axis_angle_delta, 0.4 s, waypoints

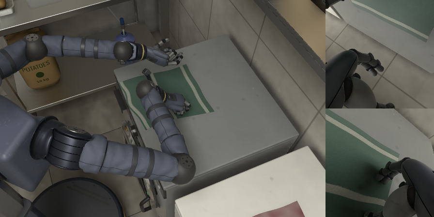R 480 -367 15, 1 -1 -100, 58 -81 1, 60, tips 15 9 124, 23 85 126, 7 84 126, -10 40 66, -21 39 60. L 669 -284 159, 94 -32 -8, 32 81 49, 61, tips 15 -9 124, 24 -84 126, 6 -85 125, -10 -40 66, -22 -39 59. Camera -197 -629 1136, 50 23 -84, 39 -92 -2

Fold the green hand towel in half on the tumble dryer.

right position: 0.0 0.0 -0.3; rotation: 0.53 0.59 0.60 0.4; gripper: 6.0; thumb: 0.1 0.1 0.0; index: 0.0 0.0 -0.1; middle: 0.0 0.0 0.0; ring: 0.0 0.0 0.0; little: 0.1 0.0 0.0
left position: 0.4 4.1 -5.2; rotation: -0.32 0.78 0.54 45.4; gripper: 6.0; thumb: 0.0 0.1 0.0; index: 0.0 0.0 0.0; middle: 0.0 0.1 0.0; ring: 0.0 0.0 0.0; little: 0.0 0.0 0.0
